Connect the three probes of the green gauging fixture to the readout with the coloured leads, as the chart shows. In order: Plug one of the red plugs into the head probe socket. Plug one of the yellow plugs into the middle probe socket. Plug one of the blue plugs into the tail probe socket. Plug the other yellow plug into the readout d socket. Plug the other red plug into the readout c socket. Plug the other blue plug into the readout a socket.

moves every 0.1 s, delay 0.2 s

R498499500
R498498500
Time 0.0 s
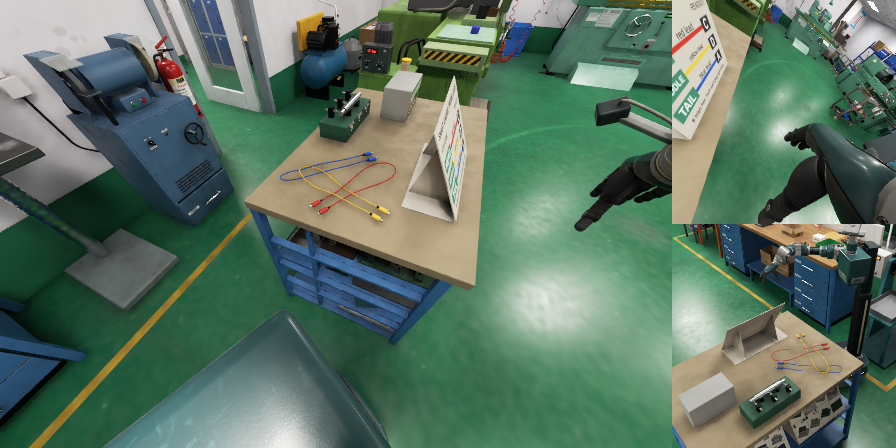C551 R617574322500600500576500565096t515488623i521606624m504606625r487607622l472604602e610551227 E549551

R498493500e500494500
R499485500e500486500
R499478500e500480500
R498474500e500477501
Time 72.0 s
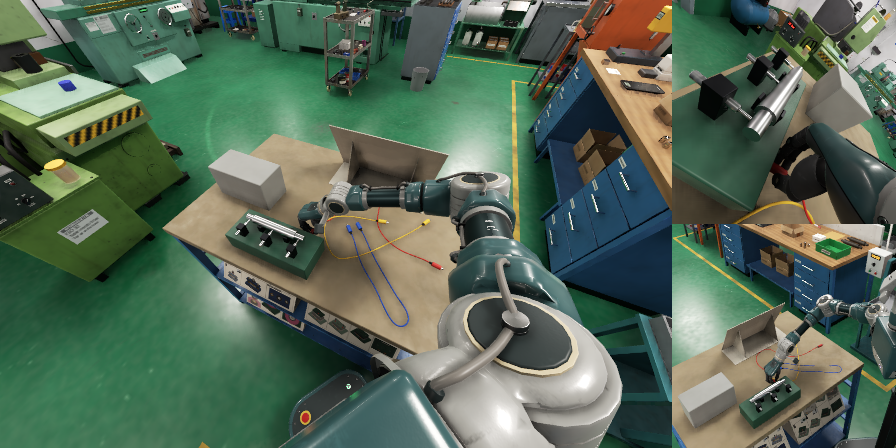C552 R479659370501600502409500541009t515532625i524556626m507555625r490543556l478542551e570579328 E470552

R498499496
R499499495
hold
R498500497
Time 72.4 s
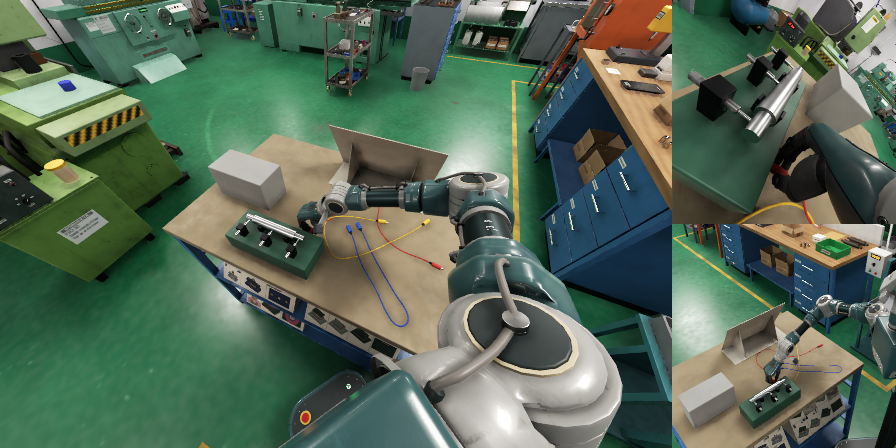C553 R479659370501600503409500541009t514532625i524556626m507555625r490543556l478542551e570579328 E470552

R499501497
R499501497
R501501497
R501501497
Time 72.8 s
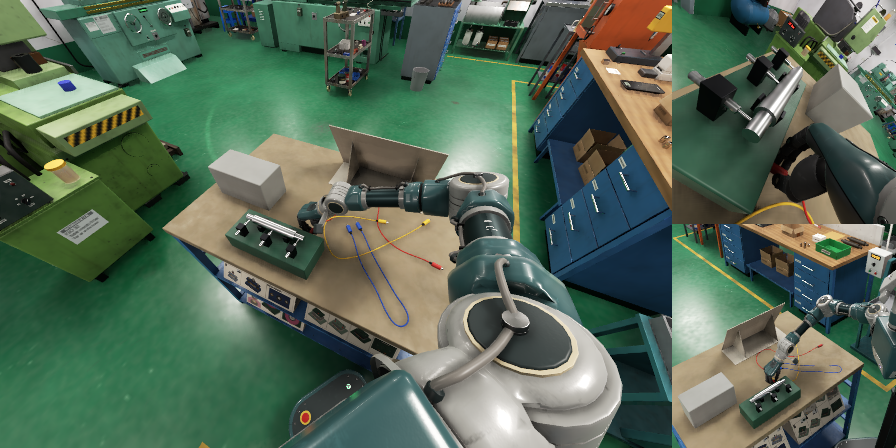C552 R479659370501600503409500541009t514532625i524555626m507555625r490543556l478542551e569579328 E470552

R501501497
R501501498
R502500497
R501499496
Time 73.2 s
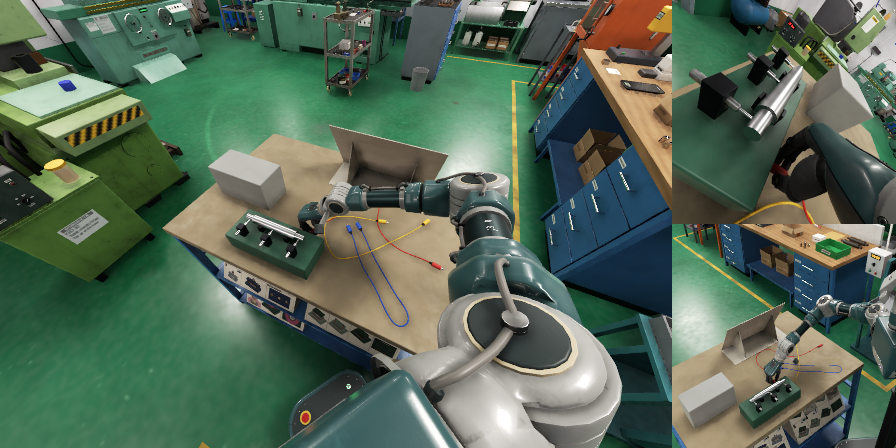C552 R479660370501600502409500541009t515532625i524556626m507555625r490543556l478542551e570579328 E470552

R499498496
R497499496
hold
R497499496t507528489
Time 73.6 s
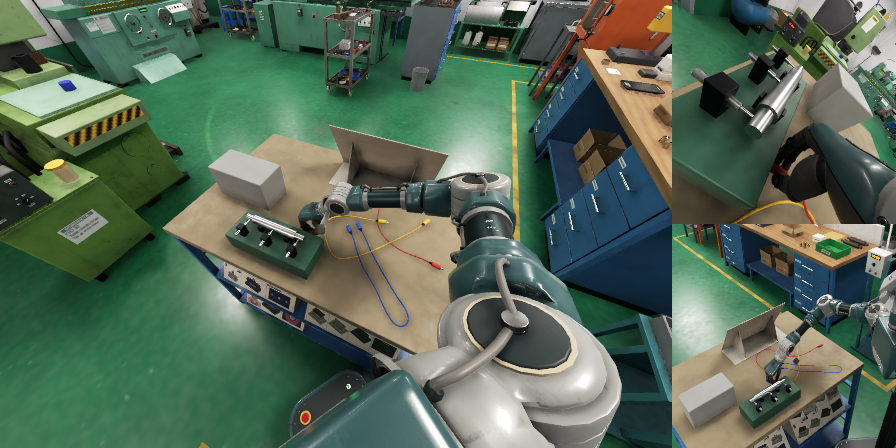C552 R480660369501600502409500541009t515532625i524556626m507555625r490543556l478542551e570579327 E470552

R497498495
R498497496
R499497497
R498498497
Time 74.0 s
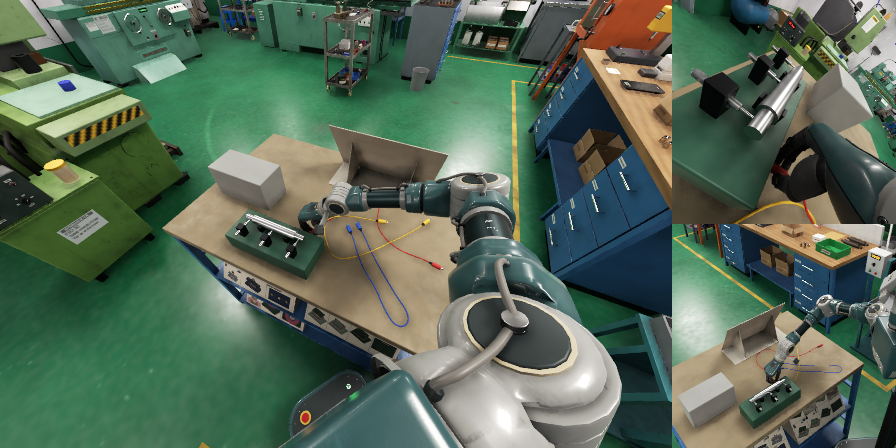C553 R479659369501600503409500541009t515532625i524556626m507555625r490543556l478542551e570579327 E470552

R497498498
R497497499
R498497498
R498497499
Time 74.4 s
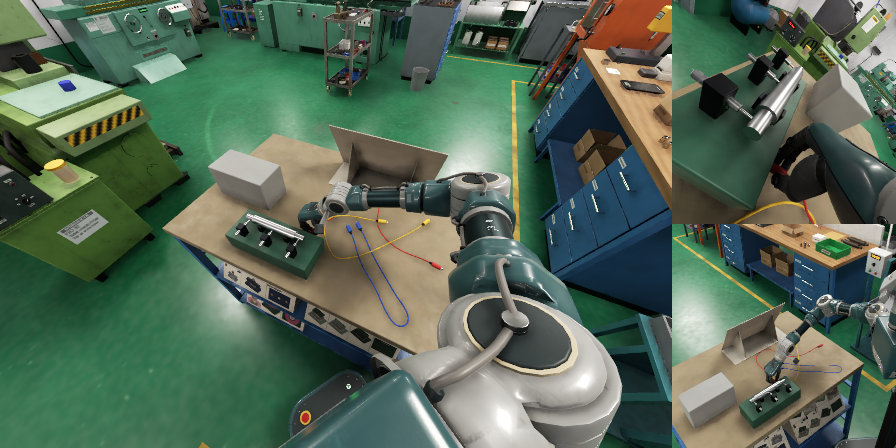C552 R479659370501600503409500541009t516532625i524556626m507555625r490543556l478542551e570579328 E470552

R498499498
R498499497
R499500496
R499500495
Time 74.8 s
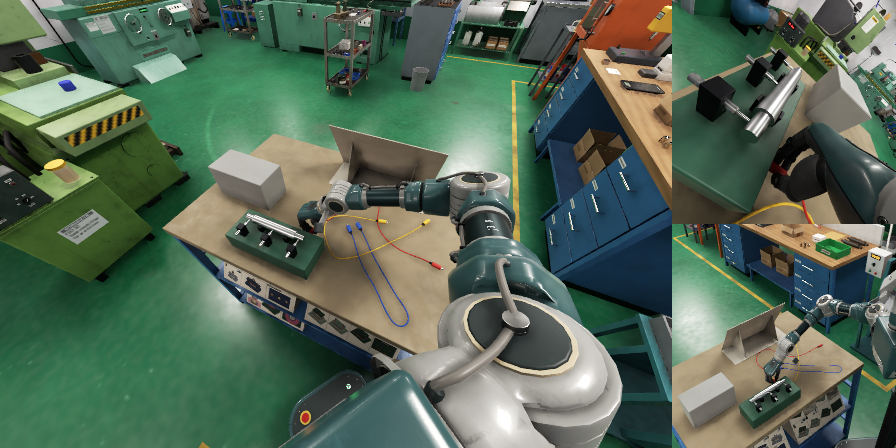C552 R479659370501600502409500541009t516532625i524556626m507555625r490543556l478542551e570579328 E470552

R499500495
hold
R499501497
R498501497
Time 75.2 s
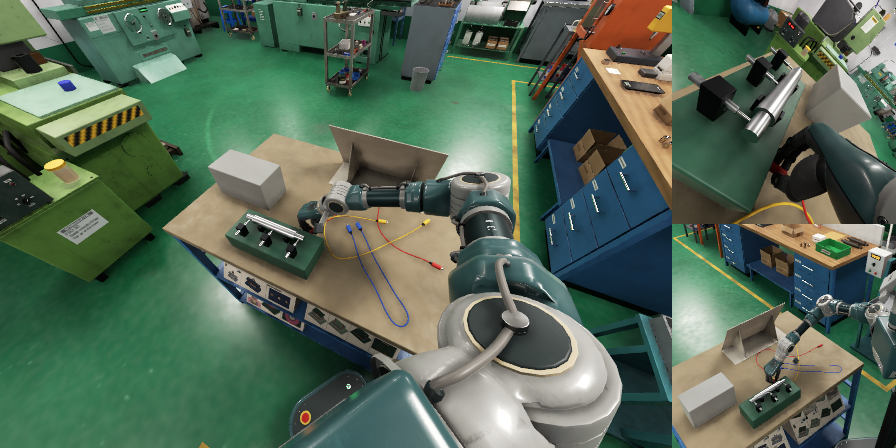C553 R479659370501600503409500541009t516532625i524556626m507555625r490543556l478542551e570579328 E470552

R498501497
R498502498
hold
R499501499
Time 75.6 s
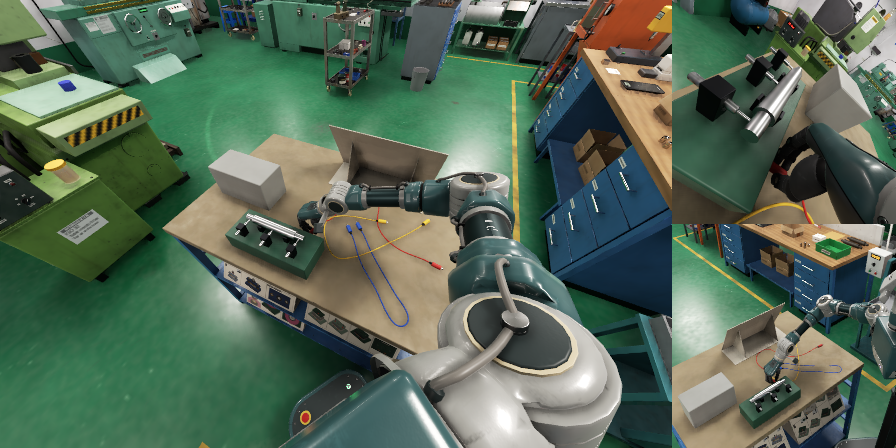C552 R479659370501600502409500541009t516532625i524556626m507555625r490543556l478542551e570579328 E470552

R499501499t505528489m498488494
R499500497
hold
R499499496
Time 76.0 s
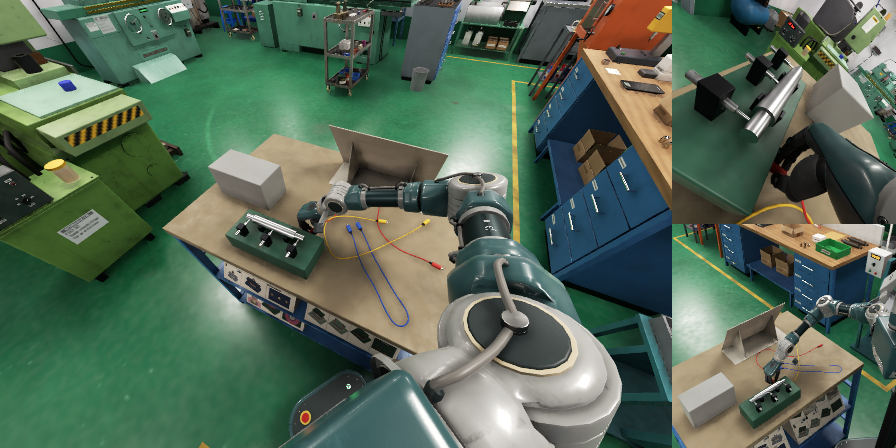C552 R478660370501600502409500541009t516532625i524556626m506554625r490543556l478542551e569579328 E470552

R499500495m500490494
R499499495
hold
R498500495
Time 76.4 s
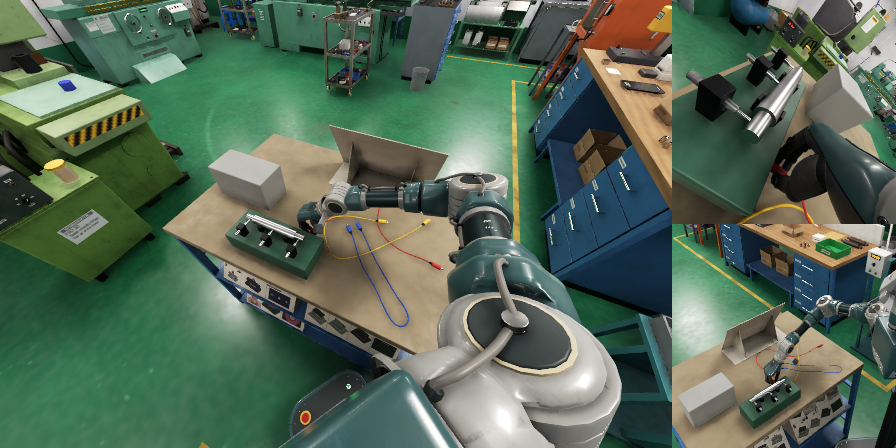C553 R478659370501600503409500541009t516532625i524556626m506554625r490543556l478542551e569579328 E470552

R498500494
hold
R498500494
Rt504527490m499489495
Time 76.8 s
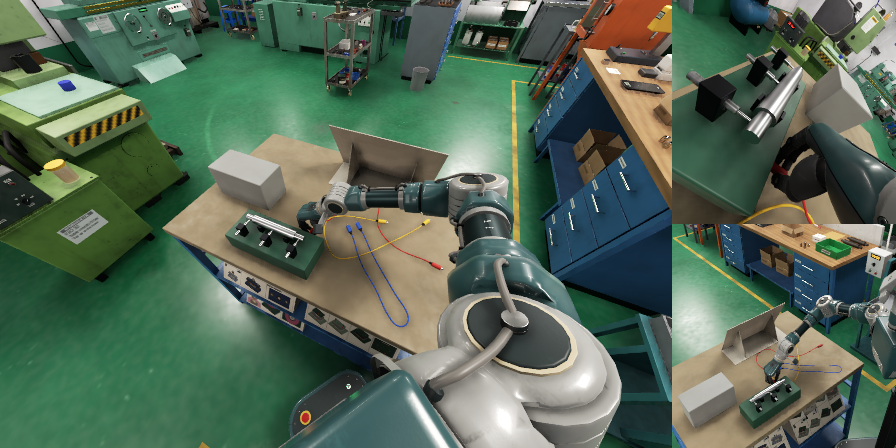C553 R478659370501600503409500541009t515532625i524556626m506555624r490543556l478542551e569579328 E470552

R498500493500500500500
R497500493
R497500493500500500500
R497500492500501500500
R497500492
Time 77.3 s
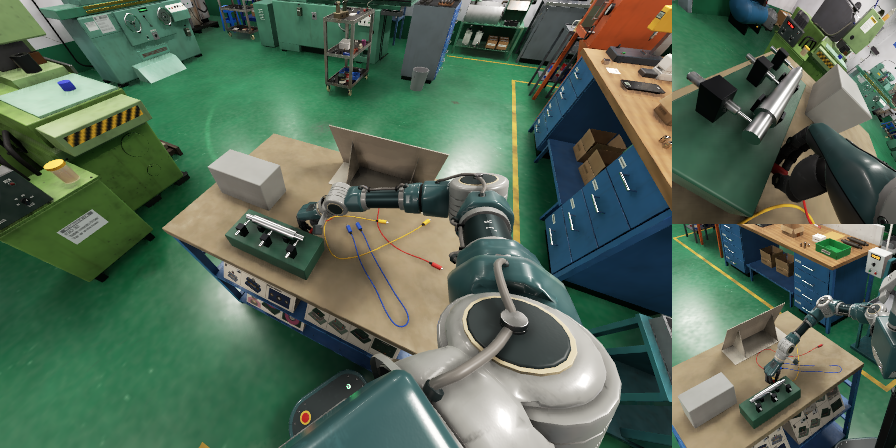C553 R478659369501600503409499541009t515532625i524556626m506555625r490543556l478542551e570579327 E470552

R497500492
R496500491500500500500
hold
R497500492500500500500t507527489i497487494
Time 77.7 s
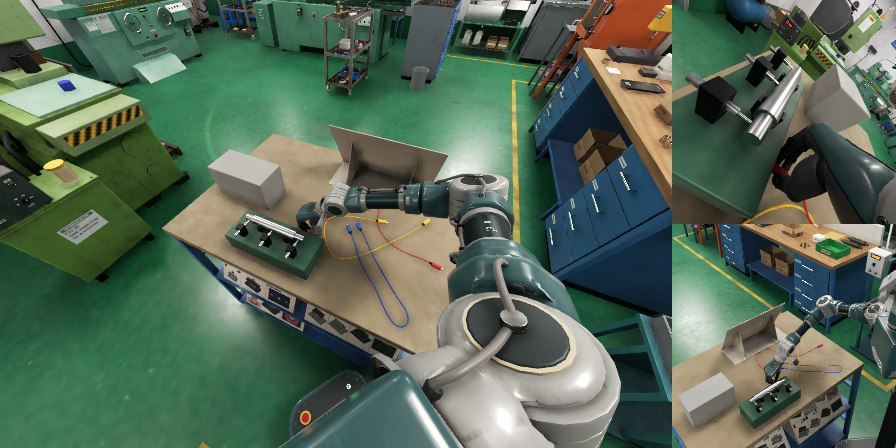C553 R478659369501600504409499542009t514532625i524556626m506555625r490543556l478542551e570579327 E470552

hold
R496501492501500499500
hold
R497500493
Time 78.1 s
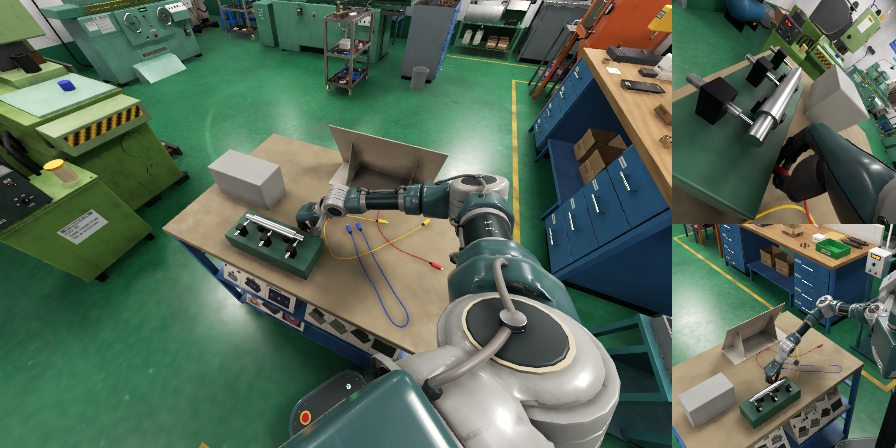C553 R478659369501600505410499543009t513532625i524556625m506555625r490543556l478542551e570580327 E470552

R498500494
hold
hold
R497500495
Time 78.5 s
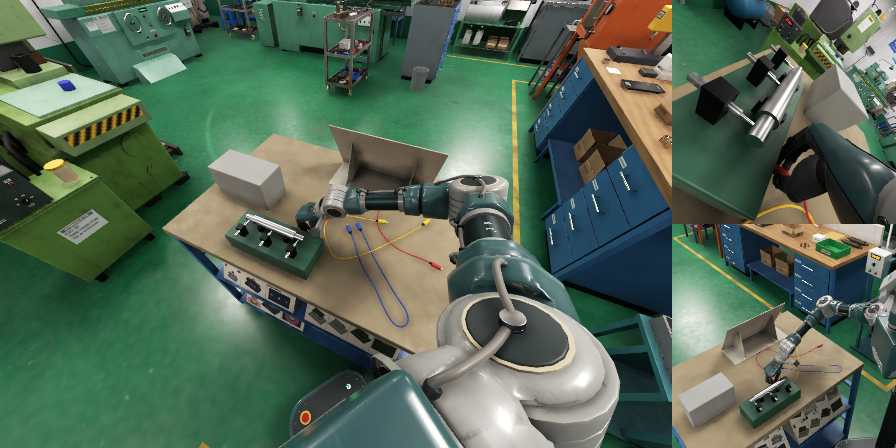C553 R478659369502600507410499543009t513532624i524556625m506555625r490543556l478542551e570580327 E470552

hold
Rt508527490
hold
R498500495
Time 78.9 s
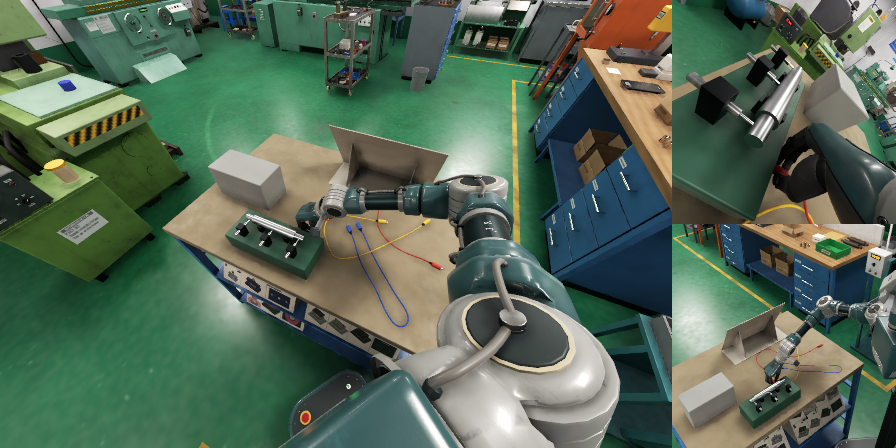C553 R478659369502600506410499543009t514532624i524555625m506555625r490543556l478542551e569580327 E470552

hold
hold
hold
R498500496
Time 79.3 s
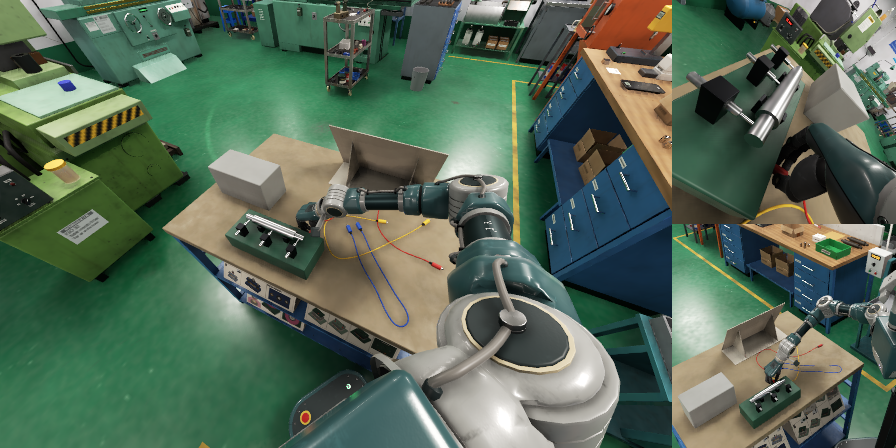C553 R478659369502600506410499543009t514532625i524556625m506555625r490543556l478542551e570580327 E470552

R499499496
R498499497
R498499499
R497500498
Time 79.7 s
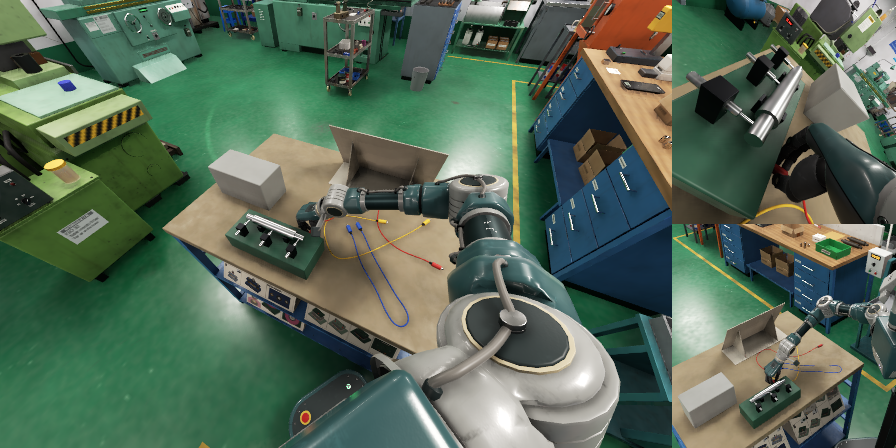C553 R478659369502600506410499543009t515532625i524556625m506555625r490543556l478542551e570580327 E470552

R498500498
R499500499
R499500498
R500499498
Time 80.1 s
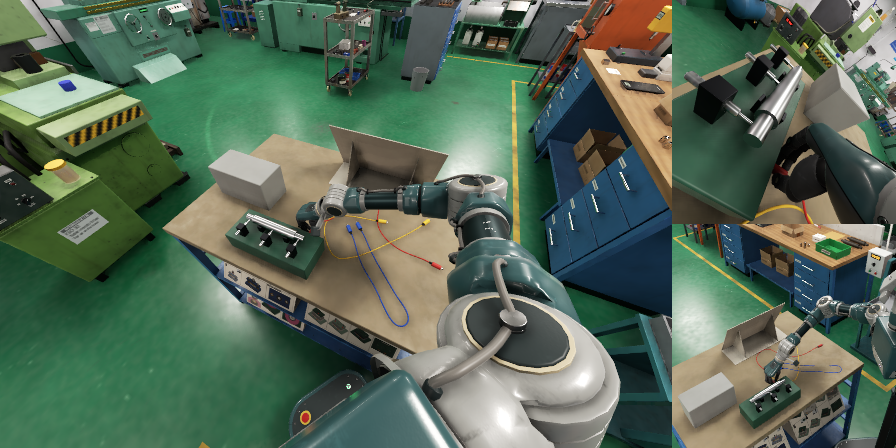C552 R478659370502600506410499543009t515532625i524556625m506555625r490543556l478542551e569580328 E470552

R501499498
R501499497
R500499496
R499499496
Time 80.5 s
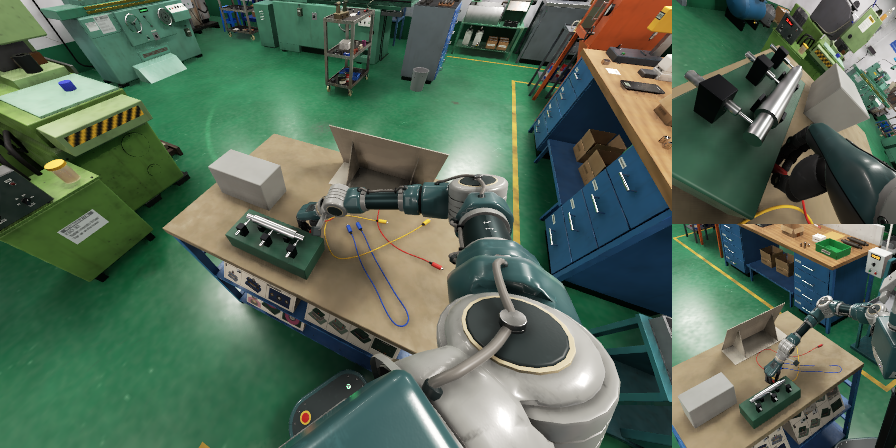C552 R478659370502600506410499543009t516532625i524556625m506555625r490543556l478542551e570580328 E470552

R498500496
R498500495
Rt504527489
R500499496
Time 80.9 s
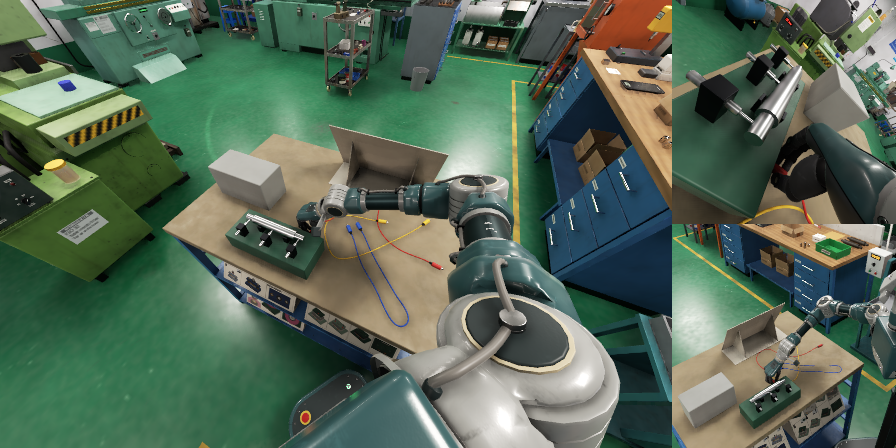C552 R478659370502600506410499543009t516532625i524556625m506554625r490543556l478542551e570580327 E470552

R500499497
R499499497
R499498498
R499497498
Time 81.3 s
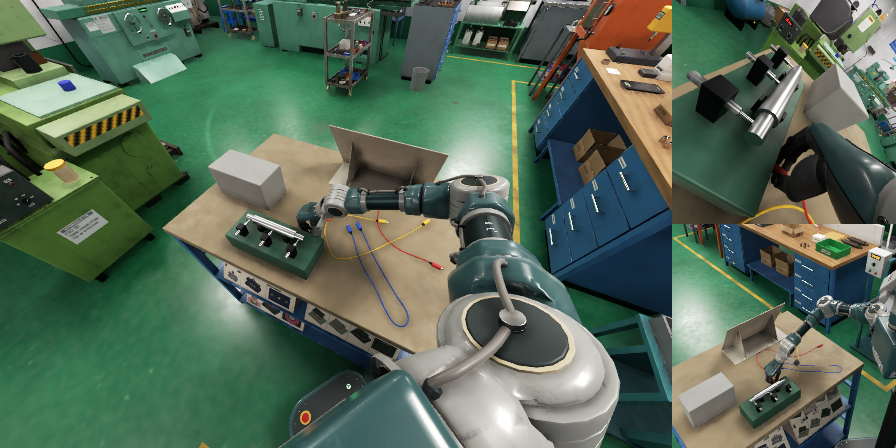C552 R479659370502600506410499543009t516532625i524556625m506554625r490543556l478542551e570580327 E470552

R499498498
R498498499
hold
R497498498
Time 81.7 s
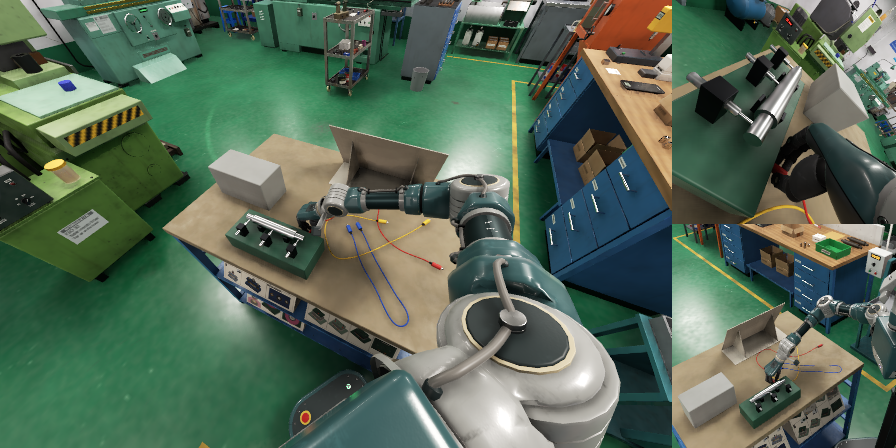C552 R478659370502600506410499543009t516532625i524556625m506555625r490543556l478542551e570580327 E470552

Rt503527490
R498499496
R498499496
R498499496
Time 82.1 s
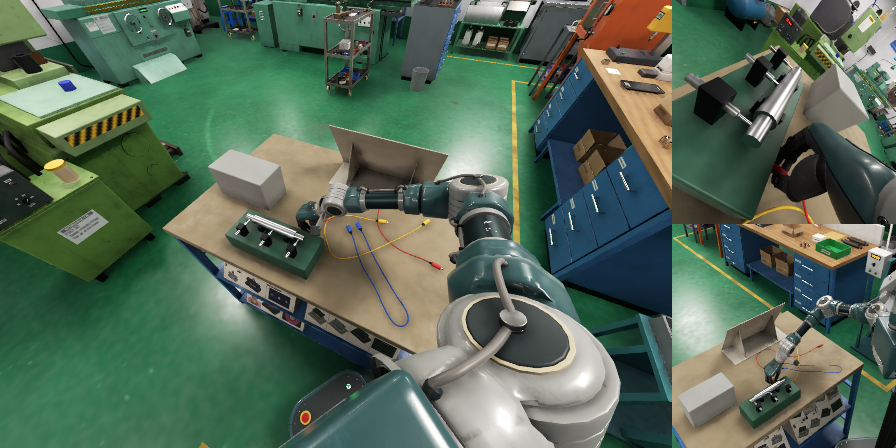C552 R478659370502600506410499543009t516532625i524556625m506555625r490543556l478542551e570580328 E470552

R498499495
R498500496
R498500498
R498500497
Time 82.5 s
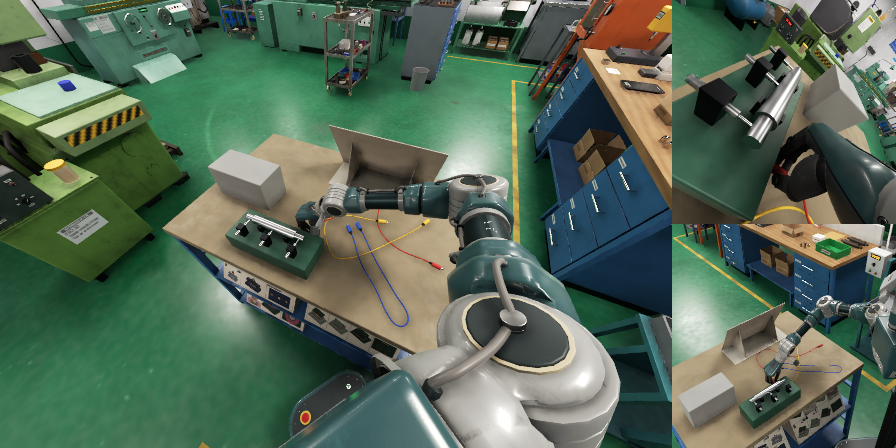C553 R478658369502600506410499543009t515532625i524556625m506555625r490543556l478542551e570580327 E470552

R498499496
R498499495
hold
R497500495
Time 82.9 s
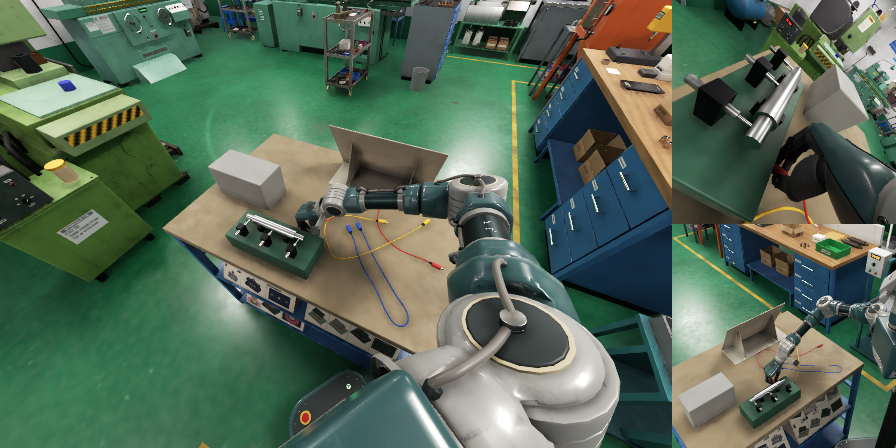C553 R478658370502600506410499543009t514532625i524556625m506555625r490543556l478542551e569580327 E470552

R498502496
R498500496
Ri498488496
R498499495
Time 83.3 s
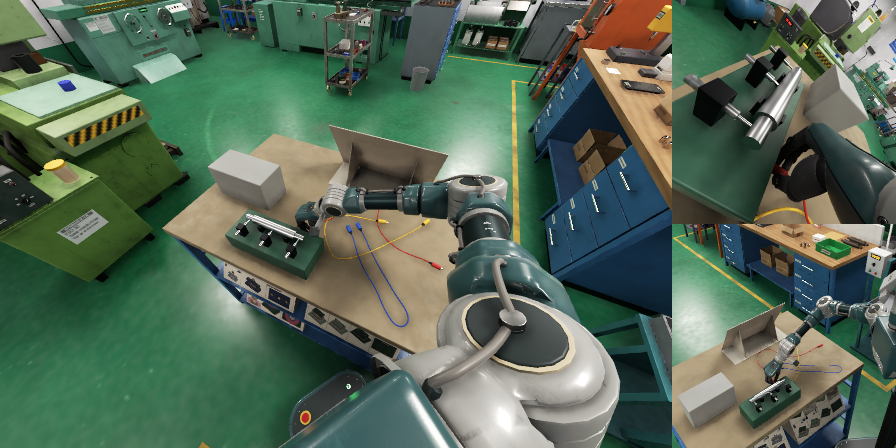C553 R477659370502600506410499543009t514532625i524555625m506555625r490543556l478542551e569580327 E470552

hold
R498500494
R499501495
R499503496
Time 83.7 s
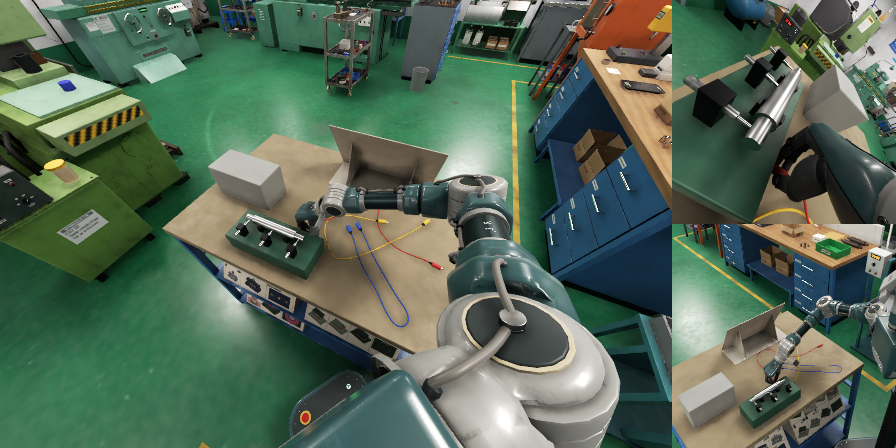C553 R477658370502600506410499543008t514532625i524555626m506555625r490543556l478542551e569580327 E470552

R499502496
hold
R498500495
R498500494
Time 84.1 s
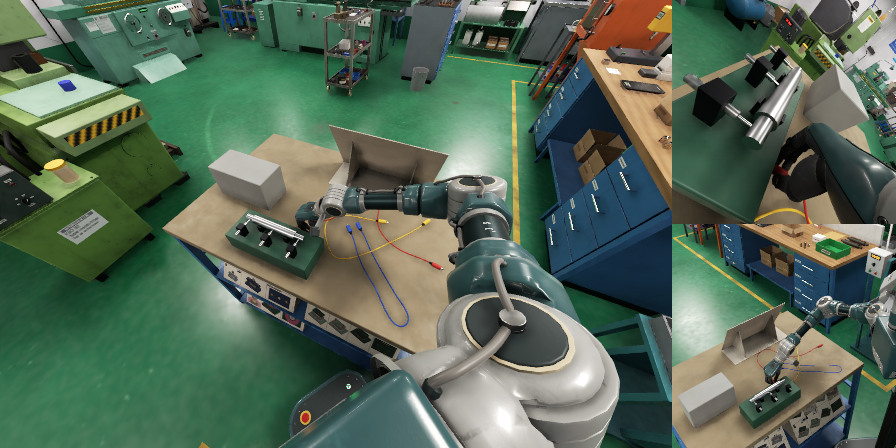C552 R477659370502600506410499543008t514532625i524555626m506555625r490543556l478542551e569580327 E470552

hold
R499502495
R500502495
hold
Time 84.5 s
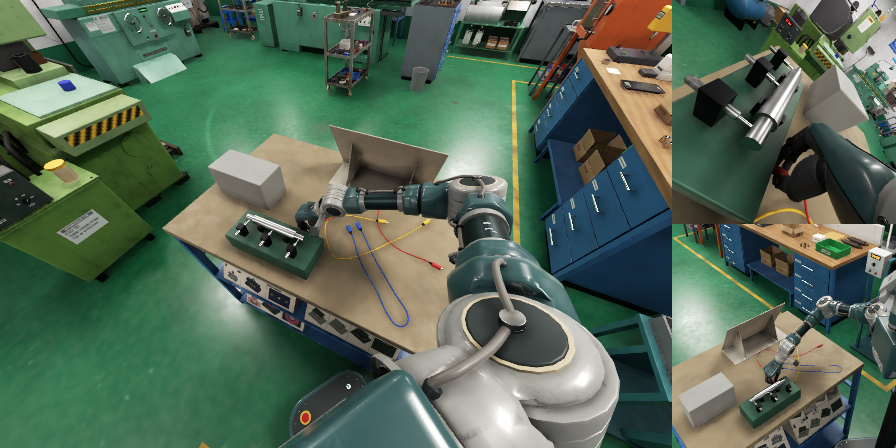C553 R477659369502600506410499543008t514532625i524555626m506555625r490543556l478542551e569580327 E470552

R499500495t506528489m499488493
R498500495
hold
R498501495
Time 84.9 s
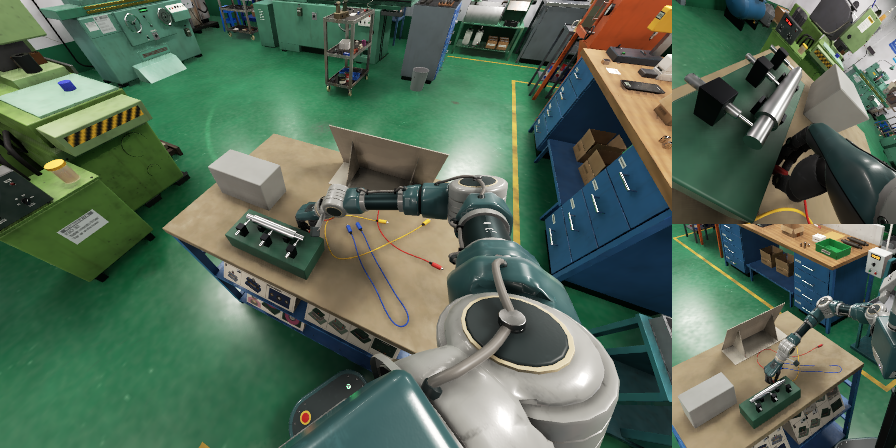C553 R478659370502600506410499543008t514532625i524555626m505555625r490543556l478542551e569580327 E470552

R500502495t507528489m501489494
R500501496
hold
R498500495
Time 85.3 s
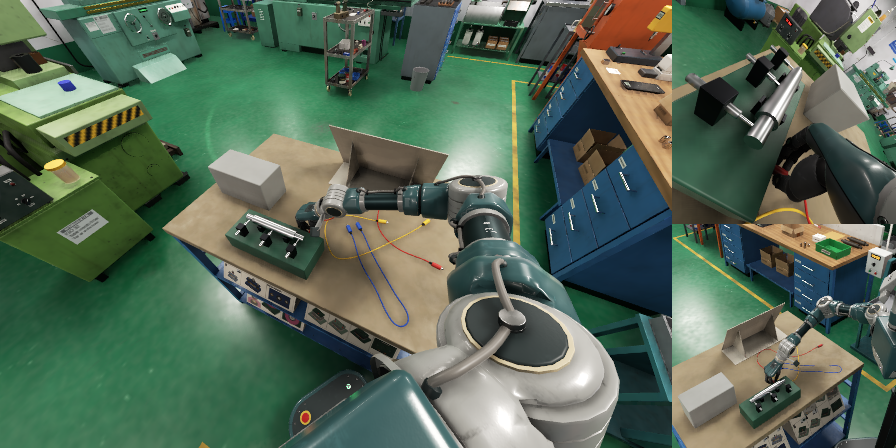C553 R478659369502600506410499543008t514532625i524555626m505555625r490543556l478542551e569580327 E470552

hold
R498500494
hold
R500501496
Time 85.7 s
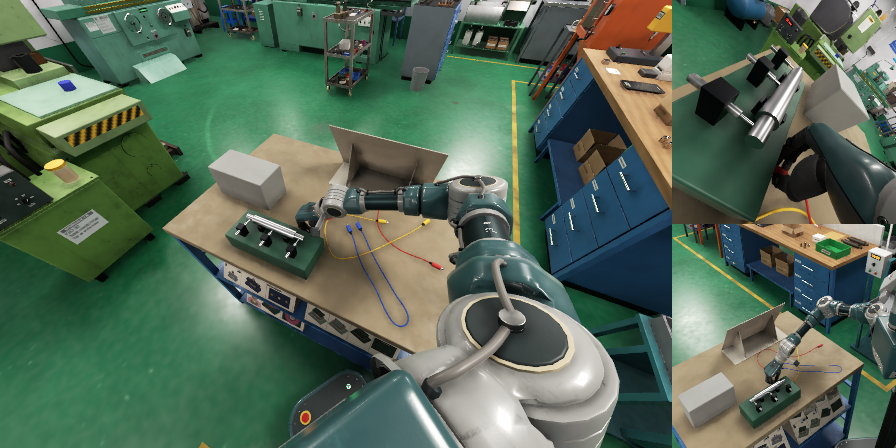C552 R478659369502600506410499543008t515532625i525555626m506555625r490543556l478542551e570580327 E470552

R500501496
hold
R499500495
R498501494
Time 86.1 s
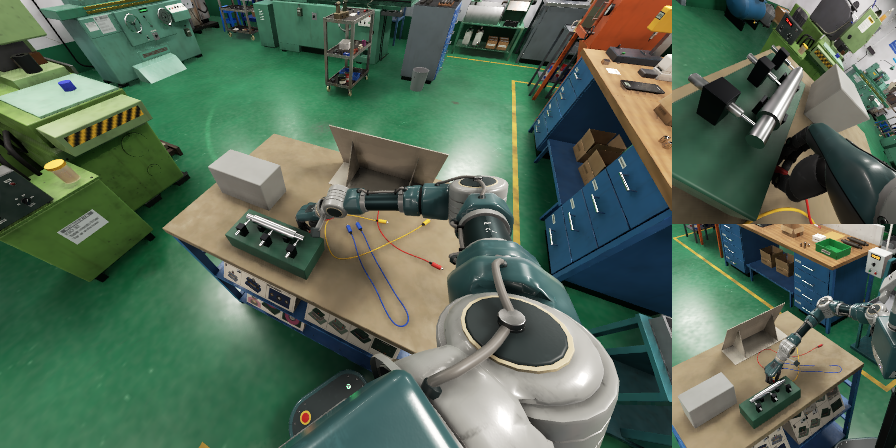C552 R478659369502600506410499543008t515532625i525555626m506555625r490543556l478542551e570580327 E470552

hold
hold
R500501494
R500501495
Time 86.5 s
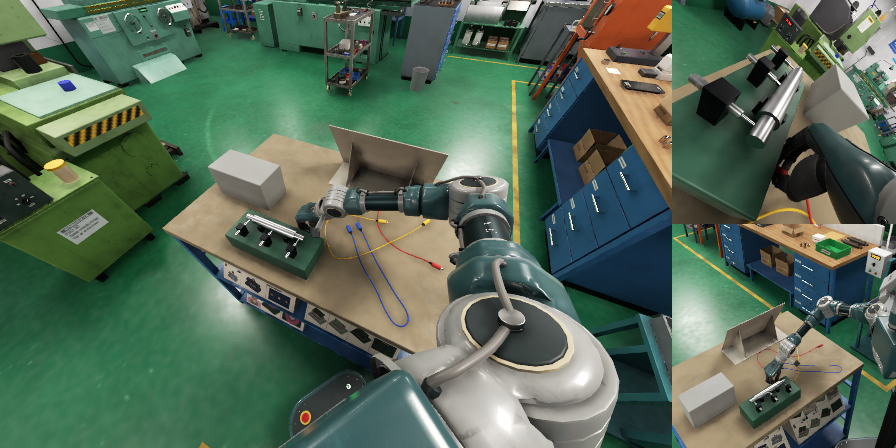C553 R478659369502600506410499543008t515532625i525555626m506555625r490543556l478542551e570580327 E470552

hold
R498501495
R498500494i497488494m499488494
hold
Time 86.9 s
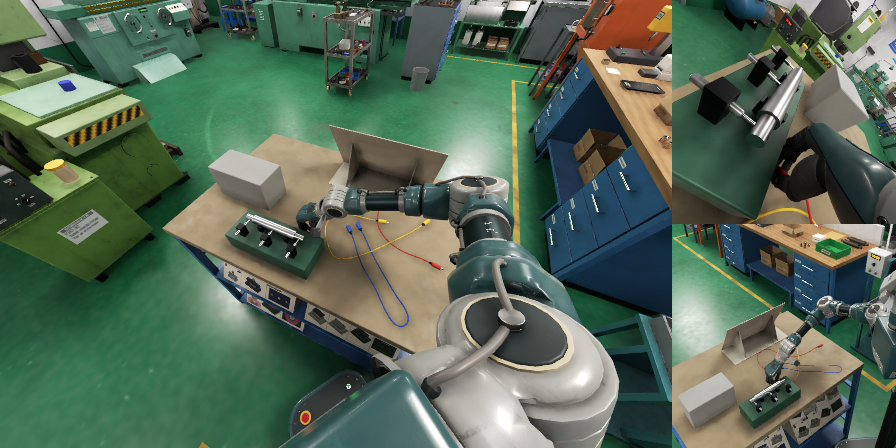C552 R478659369502600506410499543008t515532625i525555626m506555625r490543556l478542551e570580327 E470552

R499501495
R500501496
R501500496
hold
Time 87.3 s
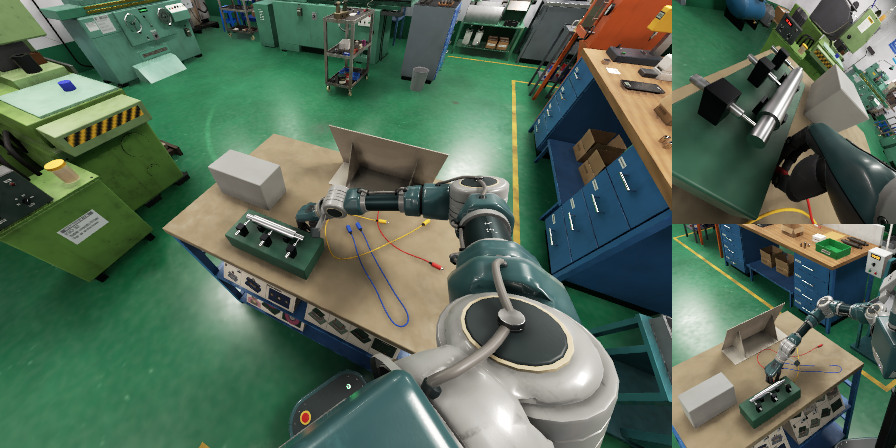C553 R478659369502600506410499543007t515532625i525554625m506555625r490543556l478542551e570580327 E470552

hold
hold
hold
R499501495499500501500t504529488i496488495
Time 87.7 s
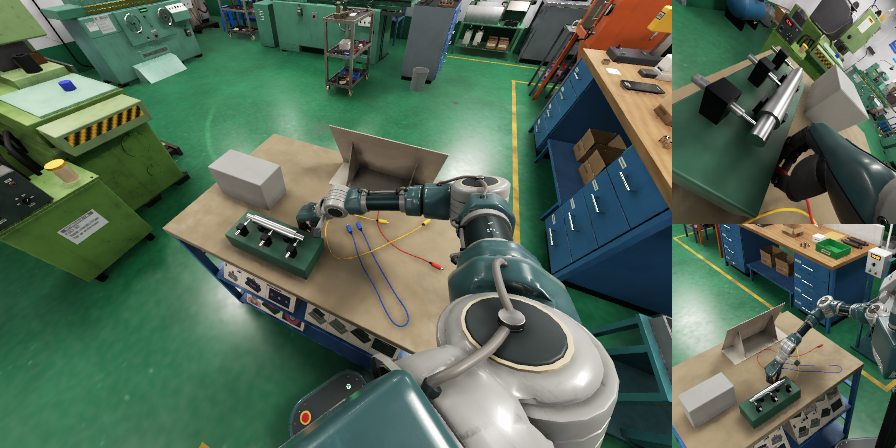C552 R478659369502600506410499543007t516532625i525554625m506554625r490543556l478542551e570580327 E470552

R499500494498500501500m499488494
R499500493497500501500
R499500493496501501500i497487494
R499500495497501501500t501515494i498492497m500495498
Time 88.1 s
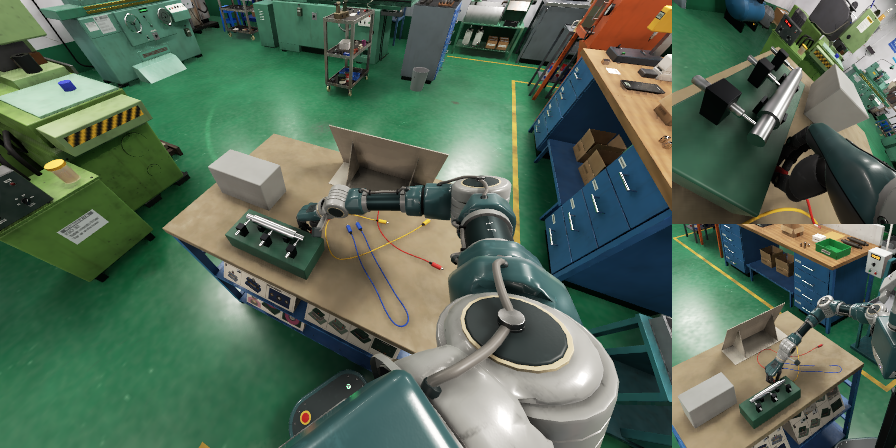C552 R478659368501600505410499543004t516535624i523553625m505554625r490543556l478542551e571580327 E470552

R499500495497501501500t501516493i498489496m500496499
R500499498500500500500t501518492i498488496m500496498
R500499499t502518491i498487495m500495497
Rt502518491i497486494m500495497
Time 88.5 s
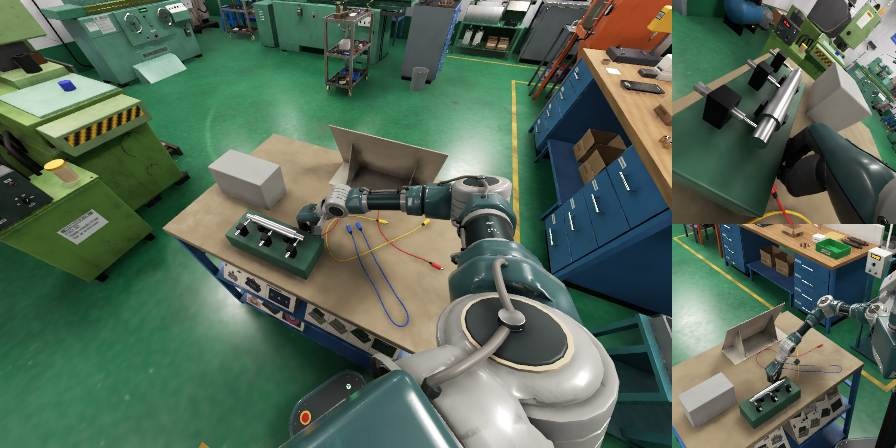C553 R478659367499600500411499545000t517545621i523553625m505546622r490543556l478542551e571580327 E470552

Rt502518491
hold
hold
R500499500499499500500t501512494i498491496m501499499r500500501l500499501
R502498505497499501500t500496500i500504500m501511503r500498504l500500503
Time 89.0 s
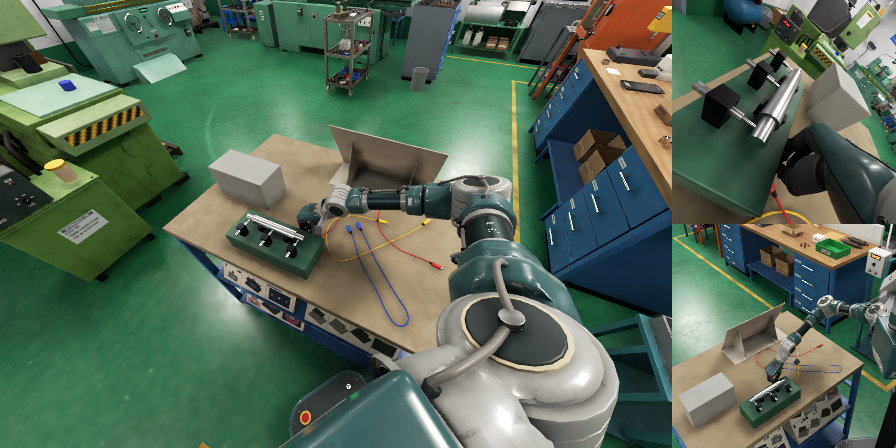C552 R478659368500600501410499545000t516546621i524552625m504544620r490543556l478542551e571580327 E470552

R504498511493499503500t499480503i500514500m501522504r500497508l501498507
R505497517490499504500t498477504i501514501r500499505l501499504
R504496519488499506500i500514501m501517503r500500502
R503496517487499507500t500492501i500507500r500500502l500500502
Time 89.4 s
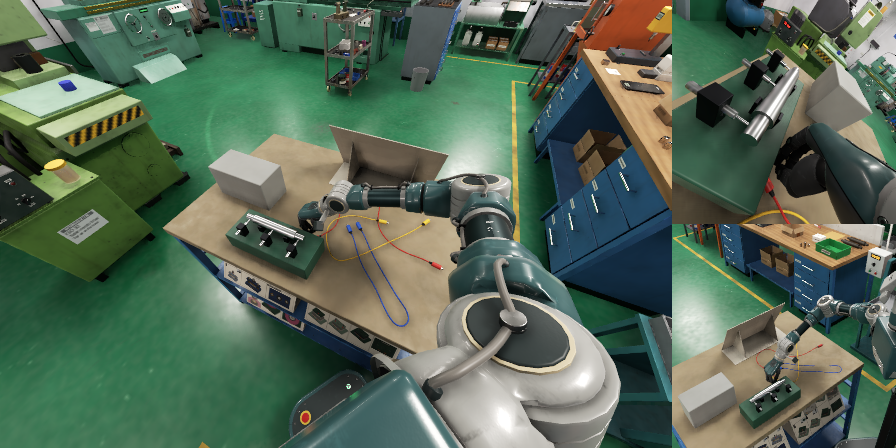C552 R479658371497600494410500543008t516536623i524560625m505559624r490540562l478540556e569579328 E470552

R502498513487500509500r500500502
R501498512488500510500r500500502
R501498511489499510500r500500502
R500498510489499511500l500499501
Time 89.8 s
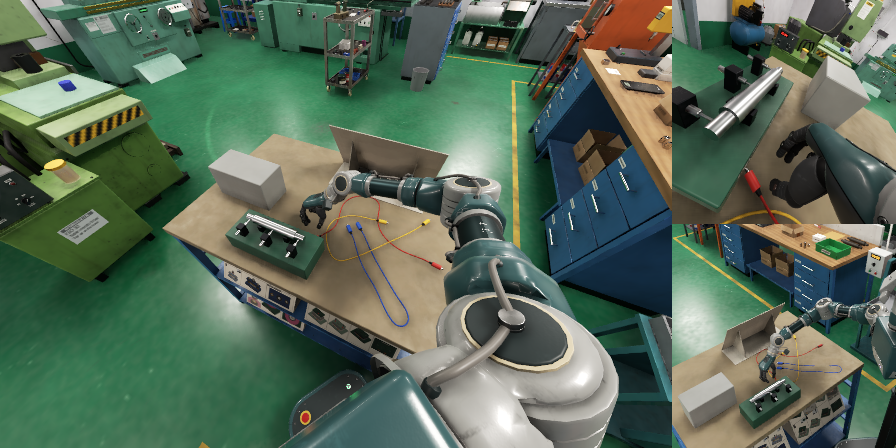C552 R480657377489597478410499543031t515524625i524570625m506570626r490541564l478540558e566582328 E470552

R500499509489499511500
R500500507490499512500
R499500506491499512500
R498501504491498512500
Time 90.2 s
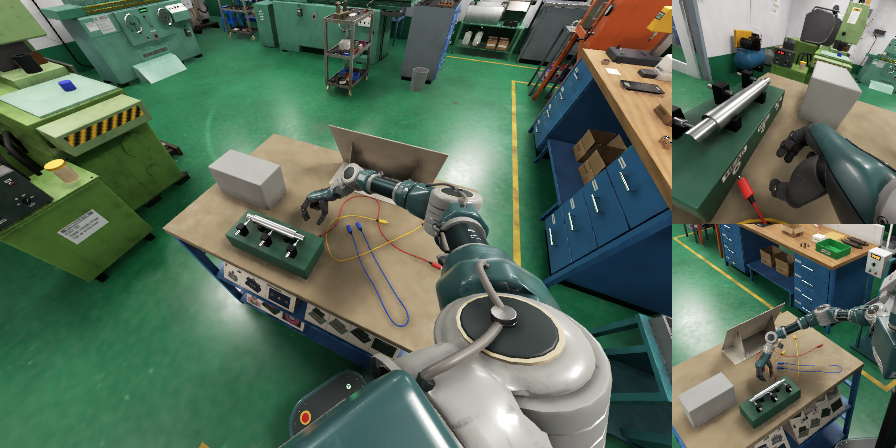C552 R480657381475589463410492542032t515523625i524570625m506570626r490541566l478539559e560589328 E470552

R498500503492498510500
R498500501494498508500
R499499499497499505500
hold
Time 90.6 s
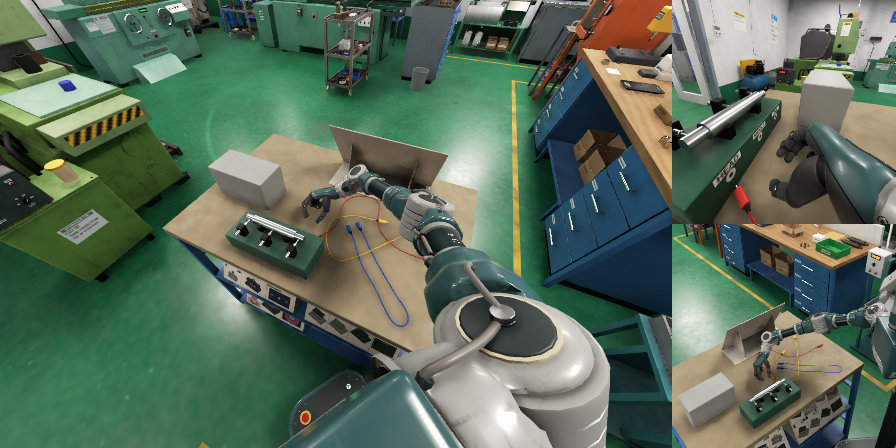C552 R479657383461578451411482542032t515523625i524570625m506570626r490541566l478539559e547594328 E470552

hold
hold
hold
R499499498
